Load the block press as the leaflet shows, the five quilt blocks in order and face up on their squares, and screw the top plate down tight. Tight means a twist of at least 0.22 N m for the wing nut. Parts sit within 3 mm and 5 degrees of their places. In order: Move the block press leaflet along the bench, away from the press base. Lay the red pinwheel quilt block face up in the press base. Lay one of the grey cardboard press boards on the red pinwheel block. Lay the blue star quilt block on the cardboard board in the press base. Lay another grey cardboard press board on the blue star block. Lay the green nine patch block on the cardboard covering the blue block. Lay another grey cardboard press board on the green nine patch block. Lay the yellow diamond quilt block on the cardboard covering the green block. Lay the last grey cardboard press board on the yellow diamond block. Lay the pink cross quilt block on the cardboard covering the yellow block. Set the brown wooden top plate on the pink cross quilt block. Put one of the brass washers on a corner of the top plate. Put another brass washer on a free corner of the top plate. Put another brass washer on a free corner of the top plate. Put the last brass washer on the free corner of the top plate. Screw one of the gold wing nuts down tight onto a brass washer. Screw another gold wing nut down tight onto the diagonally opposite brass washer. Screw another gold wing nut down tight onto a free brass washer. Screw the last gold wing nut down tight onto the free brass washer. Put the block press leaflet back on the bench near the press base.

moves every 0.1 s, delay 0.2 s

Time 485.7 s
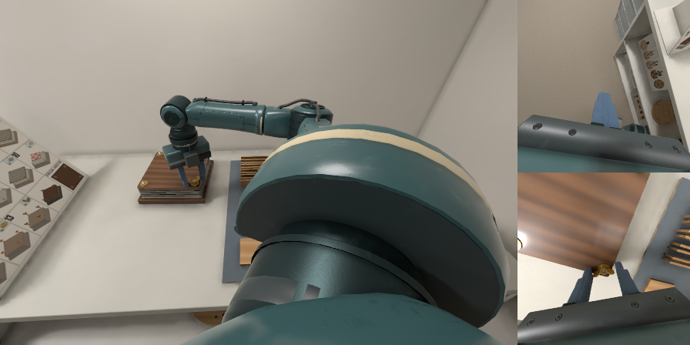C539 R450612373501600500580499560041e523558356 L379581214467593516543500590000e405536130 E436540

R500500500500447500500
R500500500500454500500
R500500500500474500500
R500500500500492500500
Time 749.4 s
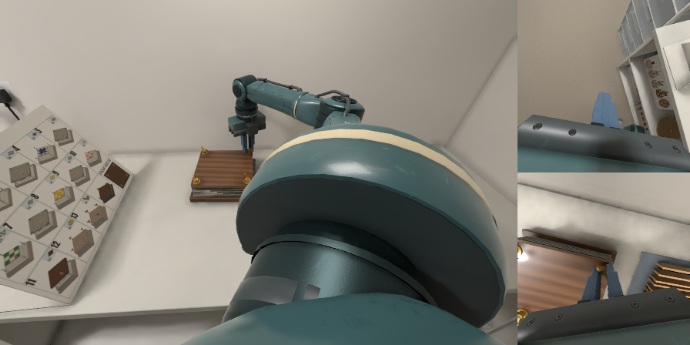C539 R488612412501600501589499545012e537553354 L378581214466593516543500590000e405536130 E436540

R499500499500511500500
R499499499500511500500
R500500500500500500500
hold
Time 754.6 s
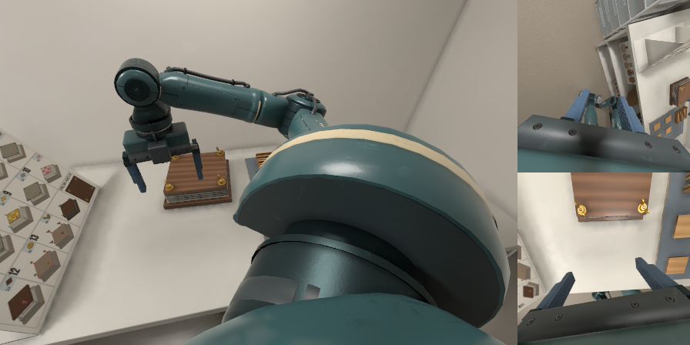C539 R450585342501600500594499534110e518553357 L377550194495594535533469589051e417533119 E436540

B505508427
B505509423
B505510421
B506510418
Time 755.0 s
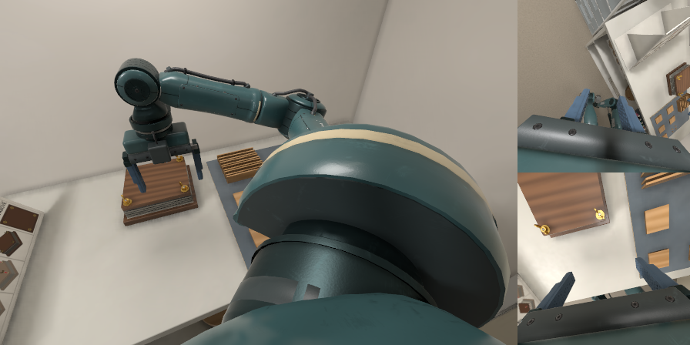C539 R450585342501600500594499534110e518553357 L377550194495594534533469589051e417533118 E436540

B506510417
B506509417
B506509417
B505510419
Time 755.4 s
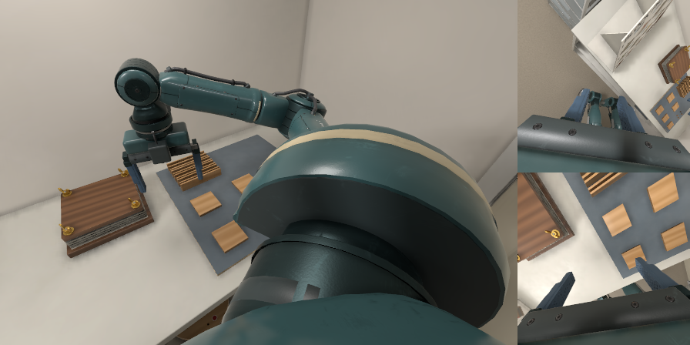C539 R450585342501600500594499534110e518553357 L378550194495594534533469589051e417533118 E436540

R500500500 B505510422
B505509424
B505508428
B505508434
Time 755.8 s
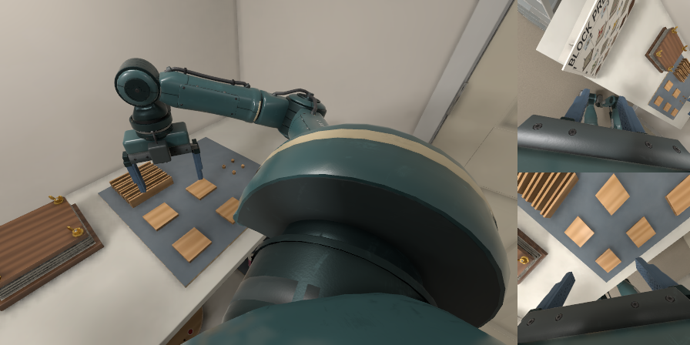C539 R450585342501600500594499534110e518553357 L377550194495594534533469589051e417533119 E436540

B504507439
B503506444
B503506451
B503505459
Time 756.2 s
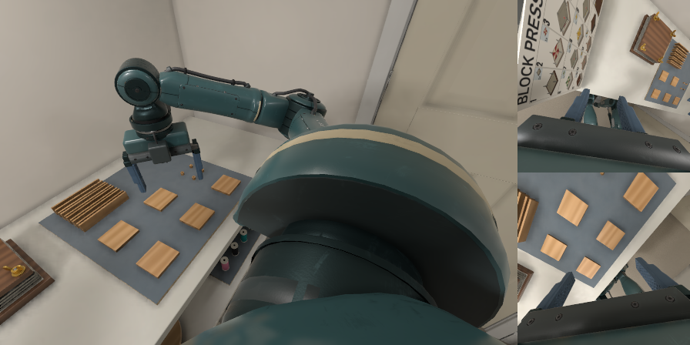C539 R450585342501600500594499534110e518553357 L378550194495594534533469589051e417533119 E436540

B502504467
B501503475
B501502483
B501501491
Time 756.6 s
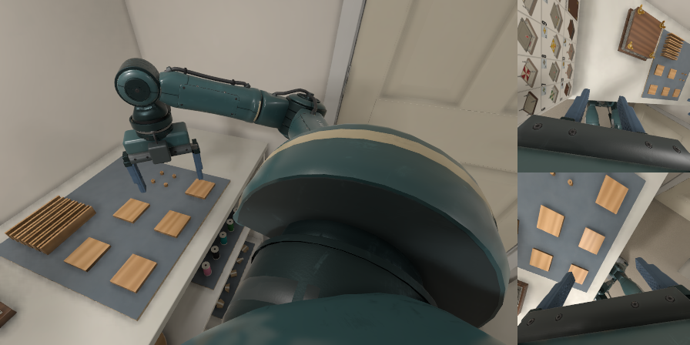C539 R450585342501600500594499534110e518553357 L378550194495594534533469589051e417533119 E436540

hold
hold
hold
hold
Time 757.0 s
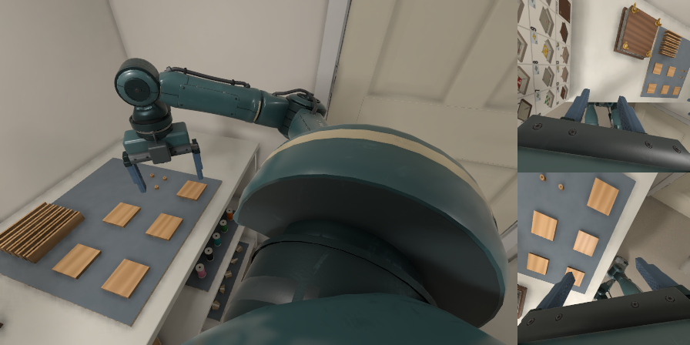C539 R450585342501600500594499534110e518553357 L378550194495594534533469589051e417533118 E436540

hold
E508500
E526499
E554498
E585496
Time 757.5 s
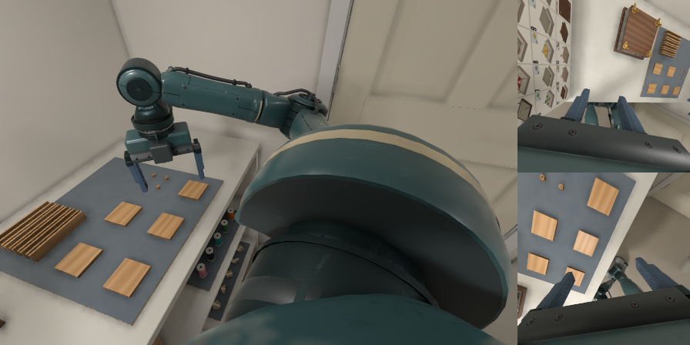C539 R451585343501600500595499532110e520553356 L377550196495594535534469589051e415533120 E437540

E614494
E637493
E653492
E662492
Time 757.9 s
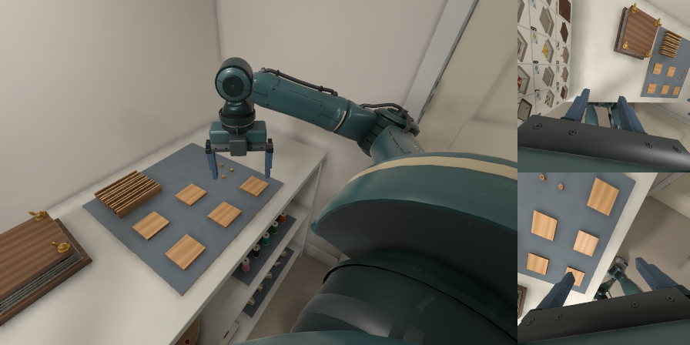C538 R496585351501600500600499496110e566554339 L374550241508594534564469570051e382533156 E458539

E663492
E655492
E639493
E615494
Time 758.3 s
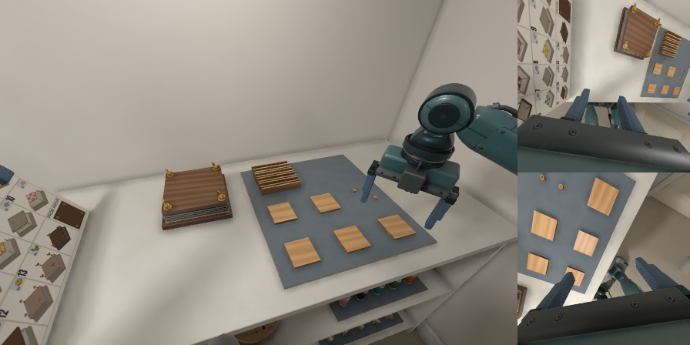C536 R576586322501600499574499433110e621555269 L411551315528594521594469514051e363534245 E497537

E586496
E553498
hold
hold
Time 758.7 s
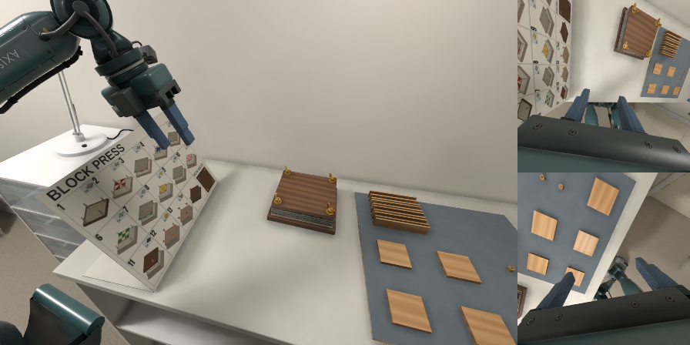C535 R611587274500600499534499406110e627555205 L462552344534594506590469468051e387535305 E525536

hold
hold
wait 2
L496500503499500500500
L492501506498500499500
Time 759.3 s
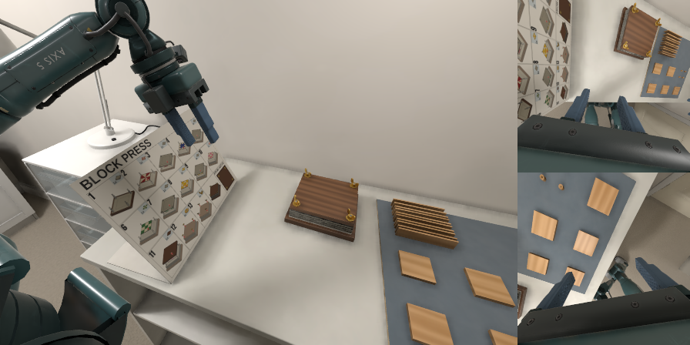C535 R614587267500600499529499404110e625555197 L469552346535594504587469463051e392535311 E529536

L484501510497499498500
L477501514496499497500
L472501517495499497500
L470502518495499497500
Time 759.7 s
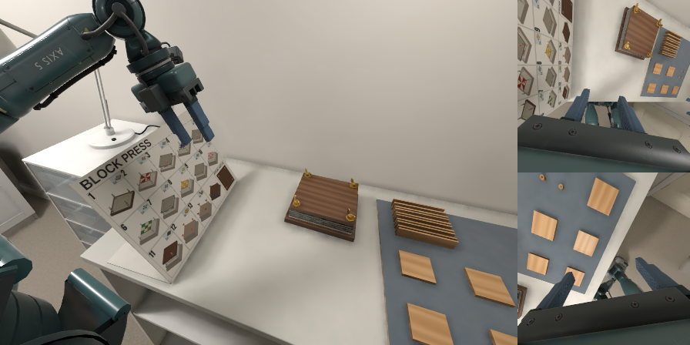C535 R614587267500600499529499404110e625555197 L466552349536593501587467464051e391535310 E529536

L469502519495499497500
L467501520494499496500
L466501521494499496500
L467502521494499497500
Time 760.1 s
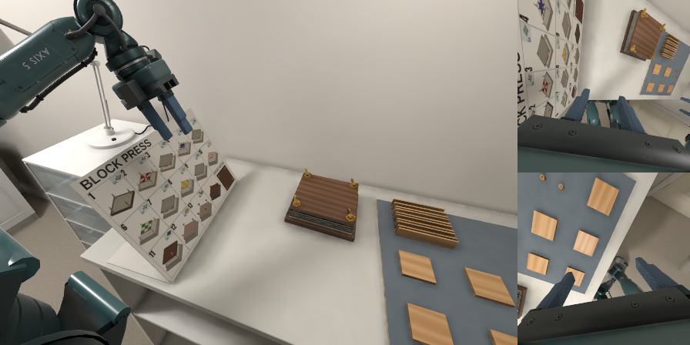C535 R614587267500600499529499404110e625555197 L453552356541591495586460468051e389537307 E529536

L469502520495499497500
L470503518496499498500
L473505516498500499500
L476508514499500500500
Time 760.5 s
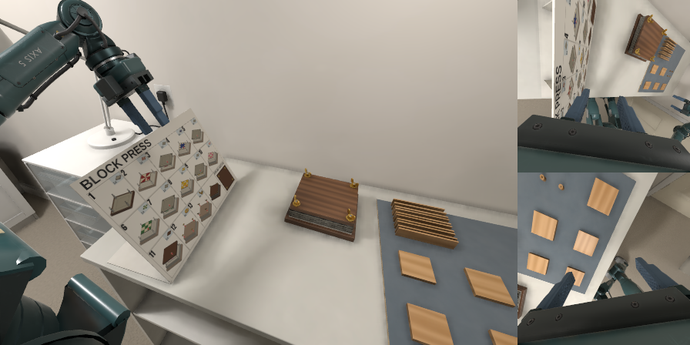C535 R614587267500600499529499404110e625555197 L439553365546588487584452473051e390537309 E529536

L479511513
L481512512
L483511510
L487510508500500500500
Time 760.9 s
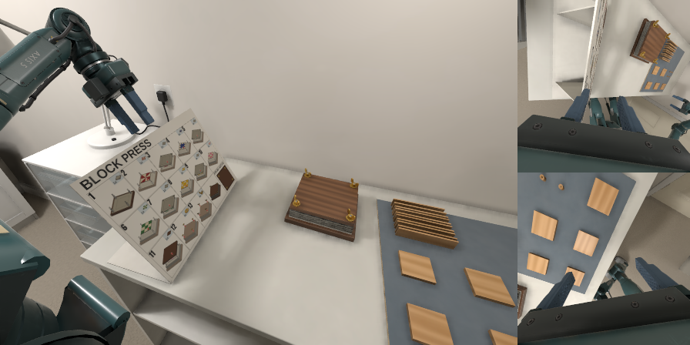C535 R614587267500600499529499404110e625555197 L428556372547587485583450475051e392537311 E529536

L491507505
L495504503
L498502502
L499501501
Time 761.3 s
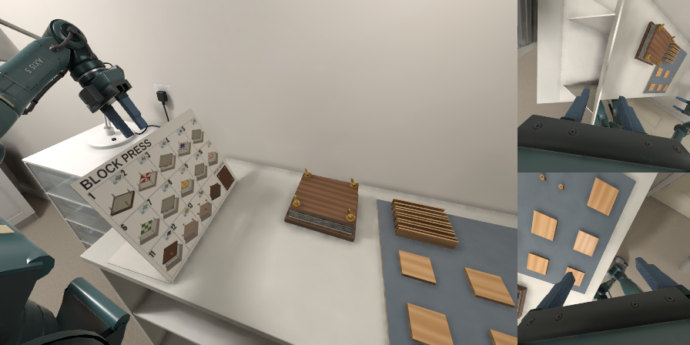C535 R614587267500600499529499404110e625555197 L422560375547587485583450475051e394537313 E529536

hold
hold
L501501500500500500475
L502503500
L503505499
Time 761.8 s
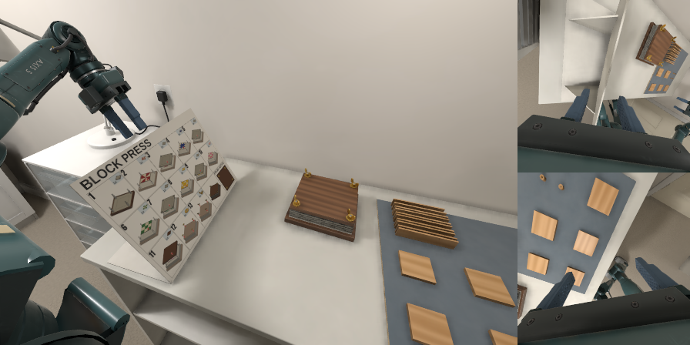C535 R614587267500600499529499404110e625555197 L422561376547587485583450475051e394537313 E529536

L504507499
L506509499
L507511498
L507512498
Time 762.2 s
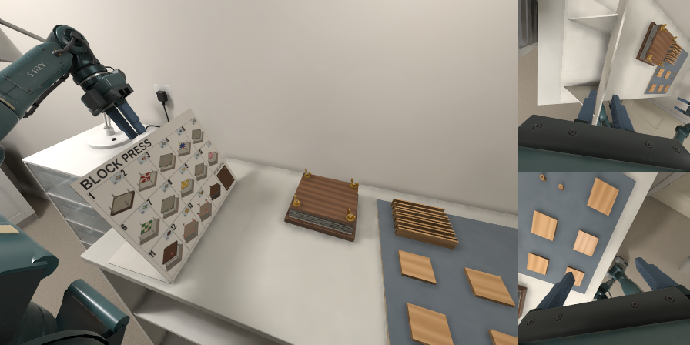C535 R614587267500600499529499404110e625555197 L423563375547587485583450475026e393538312 E529536

L506512498500499500500
L506512498
L507512498
L506511499
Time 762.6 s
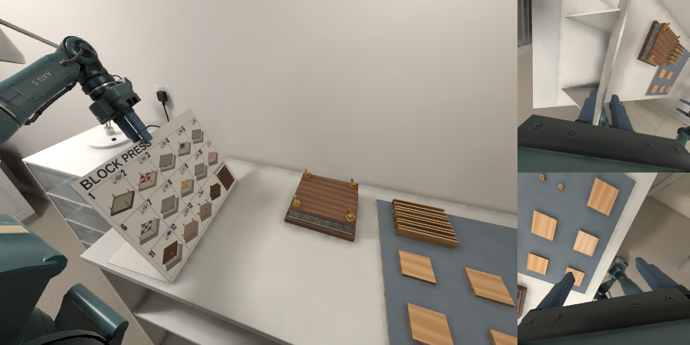C535 R614587267500600499529499404110e625555197 L426568375547587485583451475026e392539311 E529536

L504509499
L503506499
L502503499
hold
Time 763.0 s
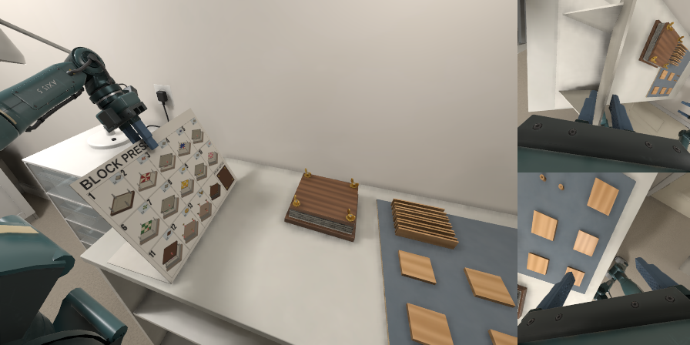C535 R614587267500600499529499404110e625555197 L428572374547587485583451475026e391540310 E529536

L500501500
L500500500500500500475
L500500500
hold
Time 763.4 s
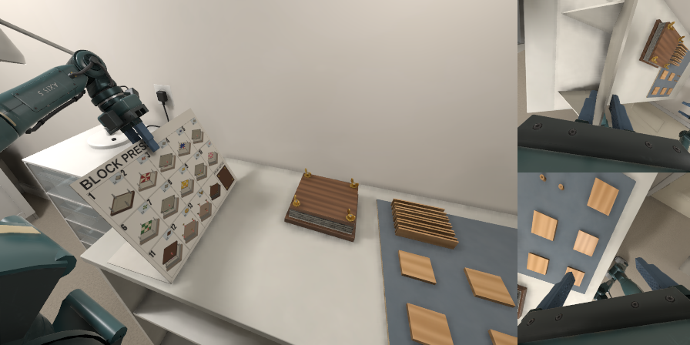C535 R614587267500600499529499404110e625555197 L429573374547587485583451475026e390540309 E529536

hold
hold
hold
hold
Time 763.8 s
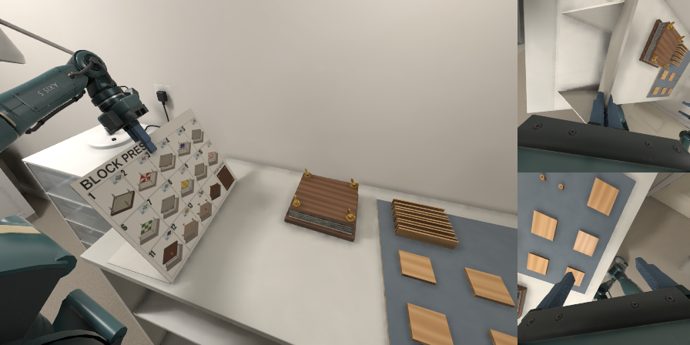C535 R614587267500600499529499404110e625555197 L429573374547587485583451475003e390540309 E529536

hold
L500499500
L500497500
L500495500
L500493500
L500491500
L500489500
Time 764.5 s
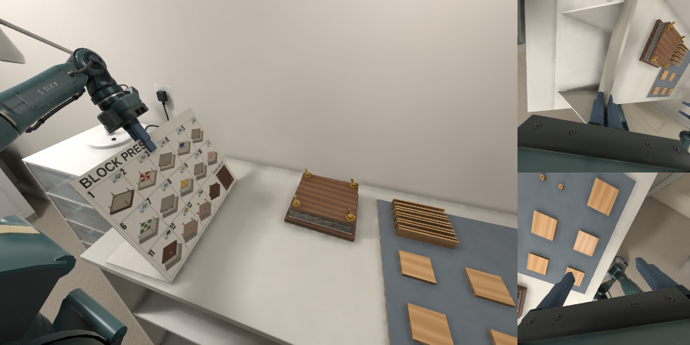C535 R614587267500600499529499404110e625555197 L429572374547587485584451475003e391540309 E529536

L501488499501502499500
L501489498500504499500
L502491497500506499500
L503493495500507499500
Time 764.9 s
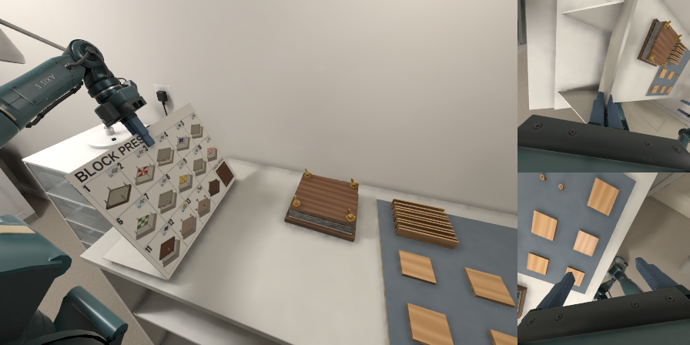C535 R614587267500600499529499404110e625555197 L429568373546587485583451473003e391539310 E529536

L504496493500509499500
L504498492500510499500
L504499492500512499500
L503499491500513499500
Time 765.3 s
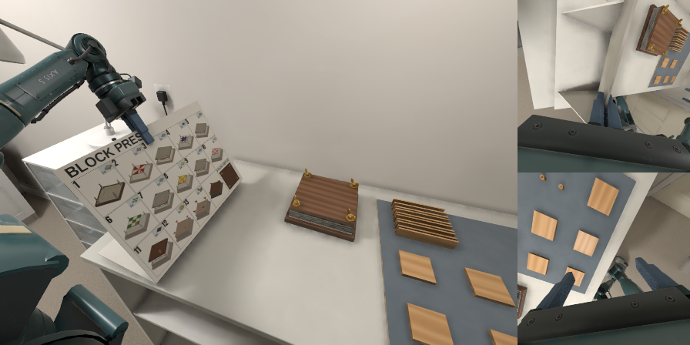C535 R614587267500600499529499404110e625555197 L430566371545587479579451464003e393539312 E529536

L504499491500513500500
L504499491500513500500
L504499492500513499500
L503499492500512499500
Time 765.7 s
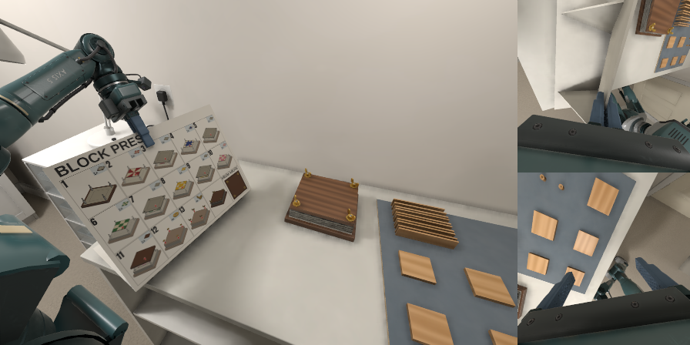C535 R614587267500600499529499404110e625555197 L431566367540587471571451449003e394539313 E529536

L503498491500512500500
L503498491500513500500
L503499493500513499500
L503499493500512499500
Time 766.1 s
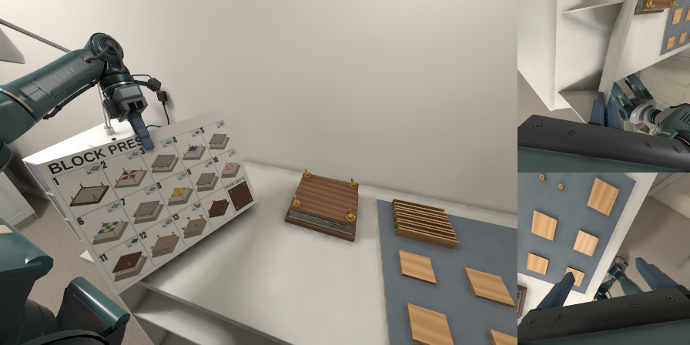C535 R614587267500600499529499404110e625555197 L433566364533587464560451437003e395537314 E529536

L504499493500512500500
L504499492500513500500e503483500
L506499493500513500500
L506498493500512500500e505489502
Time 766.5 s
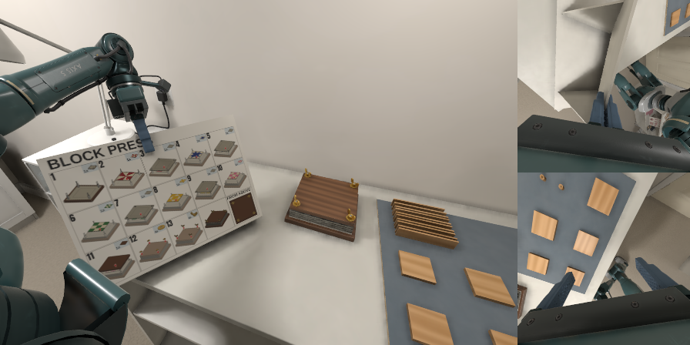C535 R614587267500600499529499404110e625555197 L434566360526587458546451426003e396533314 E529536

L507500494499512500500
L508499494499512499500e506492503
L508500493500513500500
L508499493500513500500e505492503
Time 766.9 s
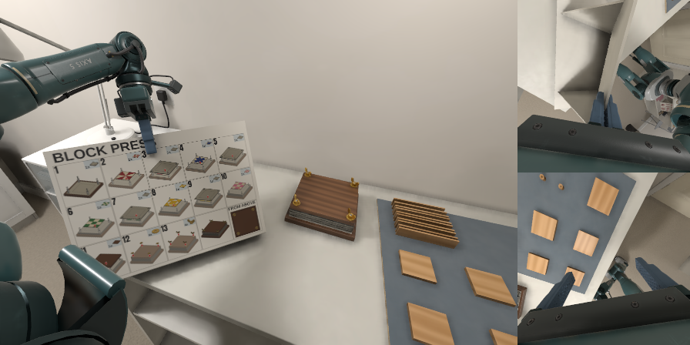C535 R614586267500600499529499404110e625555198 L437565358517587454531451419003e398527315 E529536

L509499493499513500500
L509499494499513499500
L509499494500513500500e507493503
L509499494500512500500
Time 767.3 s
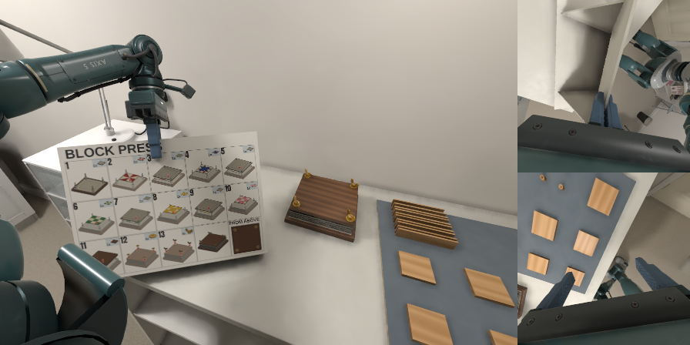C535 R614587267500600499529499404110e625555197 L440566355508587451515451414003e400525316 E529536

L509499494499513500500
L509499494499513500500e507493503
L509499494500512500500
L509499494500511499500
